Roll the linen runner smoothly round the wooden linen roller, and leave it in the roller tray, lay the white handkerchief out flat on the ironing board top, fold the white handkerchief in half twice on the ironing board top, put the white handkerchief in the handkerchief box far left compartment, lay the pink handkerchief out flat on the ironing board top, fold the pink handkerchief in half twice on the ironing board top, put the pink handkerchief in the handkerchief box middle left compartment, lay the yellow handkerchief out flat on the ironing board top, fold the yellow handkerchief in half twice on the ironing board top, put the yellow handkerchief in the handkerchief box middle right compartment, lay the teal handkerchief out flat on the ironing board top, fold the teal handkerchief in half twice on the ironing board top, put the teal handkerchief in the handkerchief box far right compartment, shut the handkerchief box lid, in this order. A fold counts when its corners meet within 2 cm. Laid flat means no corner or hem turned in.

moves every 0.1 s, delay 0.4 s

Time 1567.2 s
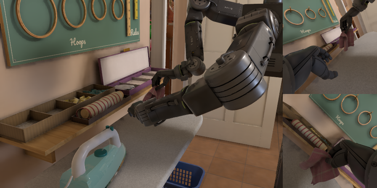C517 R514574517456588518419452533000t514536603i516549606m503548605r489542602l476543592e563486544 L499589462504584555542548423040t512487605i518435606m503434606r489434602l477432592e546528370

R504481550502500505500e534502559
R502482551502500505500e539506560
R500482551502500505500e543510558
R500483550502500505500e545513555
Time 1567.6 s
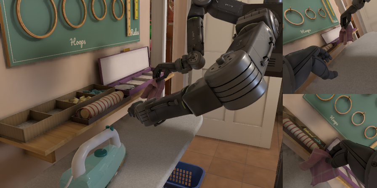C517 R516567529452585519421448531000t514536603i516549606m503548605r489542602l476543592e569482555 L499589462504583555542548423040t512487605i518435606m503434606r489434602l477432592e546528370

R499485549502500505500e546517550
R498488548502500505500e547521546
R497491547501500505500e546525540
R496494546502500505500e544528535
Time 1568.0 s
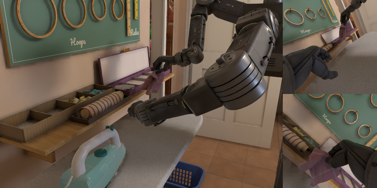C517 R516561546447582521423443530000t514536603i516549606m503548605r489542602l476543592e583483577 L500588462504584555542548423040t512487605i518435606m503434606r489434602l477432592e546528370

R494495544502501505500e540530529
R493496543502501505500e536531524
R492497542502502505500e533532520
R492498542502502506500e529532516
